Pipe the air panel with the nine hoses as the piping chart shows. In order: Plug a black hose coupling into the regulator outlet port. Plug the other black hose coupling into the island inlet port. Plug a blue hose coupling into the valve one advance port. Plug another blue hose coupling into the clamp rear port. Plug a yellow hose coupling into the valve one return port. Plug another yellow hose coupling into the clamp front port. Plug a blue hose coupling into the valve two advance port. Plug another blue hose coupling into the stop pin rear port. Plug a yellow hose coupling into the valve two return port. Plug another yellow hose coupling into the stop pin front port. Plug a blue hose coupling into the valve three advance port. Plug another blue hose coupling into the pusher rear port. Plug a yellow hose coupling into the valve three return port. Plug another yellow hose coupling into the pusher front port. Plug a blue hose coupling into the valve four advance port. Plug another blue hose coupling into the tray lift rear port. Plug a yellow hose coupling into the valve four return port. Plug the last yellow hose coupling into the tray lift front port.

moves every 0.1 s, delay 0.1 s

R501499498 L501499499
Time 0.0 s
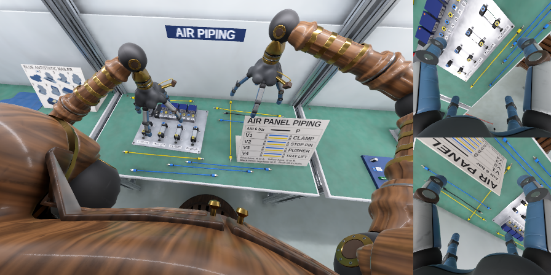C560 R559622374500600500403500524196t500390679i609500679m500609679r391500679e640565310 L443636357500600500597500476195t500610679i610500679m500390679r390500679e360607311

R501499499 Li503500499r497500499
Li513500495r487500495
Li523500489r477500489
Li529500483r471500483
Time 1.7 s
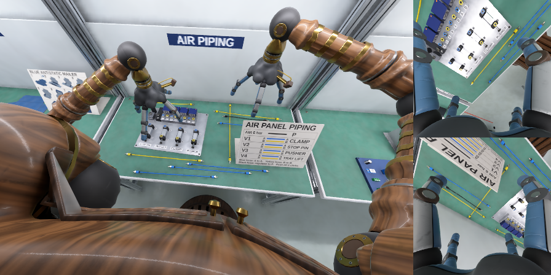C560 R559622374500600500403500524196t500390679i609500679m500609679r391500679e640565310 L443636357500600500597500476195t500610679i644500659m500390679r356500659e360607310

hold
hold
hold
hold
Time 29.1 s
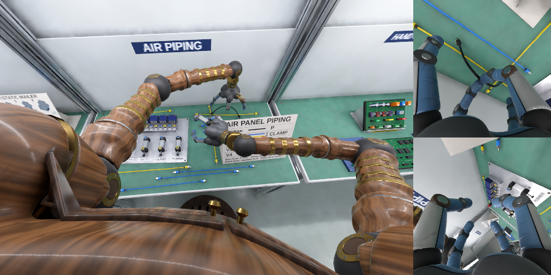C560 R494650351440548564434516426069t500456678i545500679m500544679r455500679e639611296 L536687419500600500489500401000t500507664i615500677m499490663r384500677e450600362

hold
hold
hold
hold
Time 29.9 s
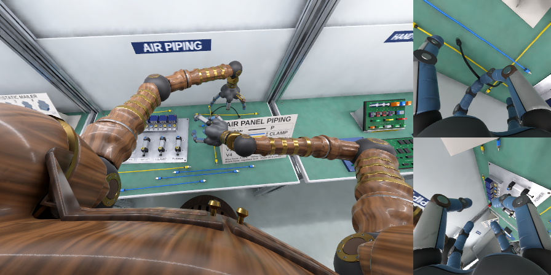C560 R494650351440548564434516426069t500456678i545500679m500544679r455500679e639611296 L536687419500600500489500401000t500507664i615500677m499490663r384500677e450600362

hold
hold
hold
hold
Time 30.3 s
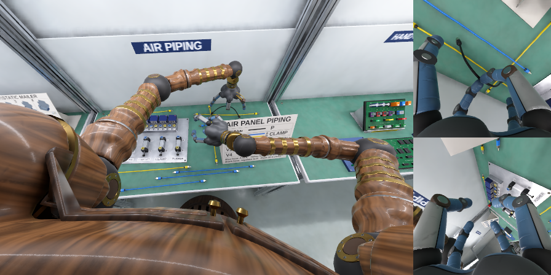C560 R494650351440548564434516426069t500456678i545500679m500544679r455500679e639611296 L536687419500600500489500401000t500507664i615500677m499490663r384500677e450600362

hold
hold
hold
hold
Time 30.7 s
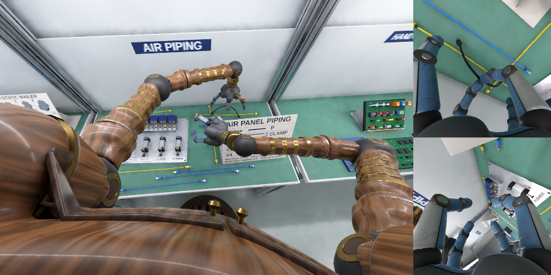C560 R494650351440548564434516426069t500456678i545500679m500544679r455500679e639611296 L536687419500600500489500401000t500507664i615500677m499490663r384500677e450600362

hold
hold
hold
hold
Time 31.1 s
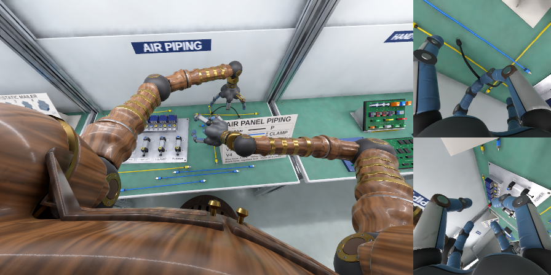C560 R494650351440548564434516426069t500456678i545500679m500544679r455500679e639611296 L536687419500600500489500401000t500507664i615500677m499490663r384500677e450600362

R503493500 L497498499501501499500
R508486501 L494497498502502500500
R512480503 L491496498503504500500
R515473504 L490494497504506500500
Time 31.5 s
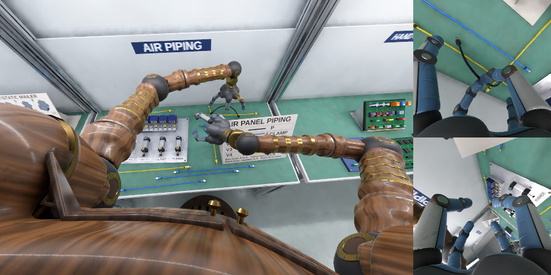C560 R497644352440548564434516426069t500456678i545500679m500544679r455500679e642605295 L534686418500600503485503401000t500507664i615500677m499490663r384500677e446600362

R519465505 L486493497505507500500
R523460507 L483492496506508500500
R525458507 L480491496507510500500e473494500
R525457507 L477490496508511500500
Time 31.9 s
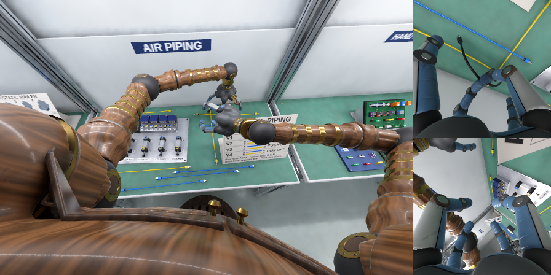C560 R508628355440548564434516426069t500456678i545500679m500544679r455500679e652586293 L527683418501599512472512405000t500507664i615500677m499490663r384500677e434599361

R524458507 L474489495509512501500
R524461510 L472489495510514501500
R522466516 L471488495510514500500e462492494
R519473522 L471488495510514500500
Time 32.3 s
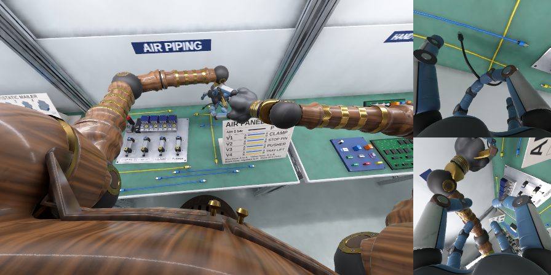C560 R518611361440548564434516426069t500456678i545500679m500544679r455500679e659563286 L516678416504596527454526415000t500507664i615500677m499490663r384500677e417595359

R514481528 L471488495510514501500
R509488532 L471489496510514501500
R498497532 L471489496510514500500e461491486
R488504531 L470489495510514500500e460488484
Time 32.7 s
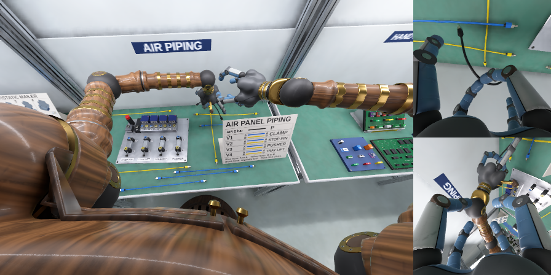C560 R522606375440548564435516426069t500456678i545500679m500544679r455500679e657552288 L503673415510591541436538433000t500507664i615500677m499490663r384500677e398591353

R477508526 L470488495511514500500
R469510520 L471488495511514500500
R467510513 L472488494510514501500
R469509508 L474488492510514501500
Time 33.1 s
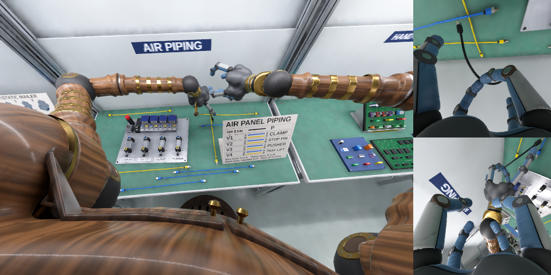C560 R512609384440548563435516426069t500456678i545500679m500544679r455500679e650556298 L493668414519584551425546452000t500507664i615500677m499490663r384500677e385588345

R476507504 L477489489510515500500
R484504502 L479489487511515500500e467490473
R493501500 L481489484511514500500m501528474
R498500499 L483490481510514500500
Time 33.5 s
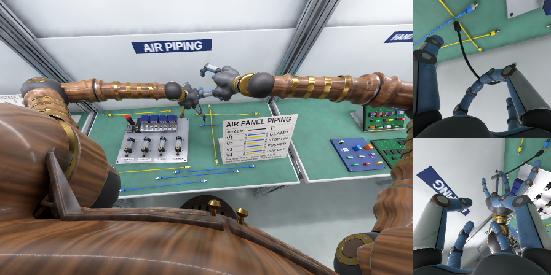C560 R502612386440548564435516426069t500456678i545500679m500544679r455500679e643563307 L483663409530575559416550478000t500507664i615500677m499490664r384500677e369584333

L485490479510514500500
L487489478511514500500
R497499502 L489490475511515500500
R493499508 L490490472510515500500
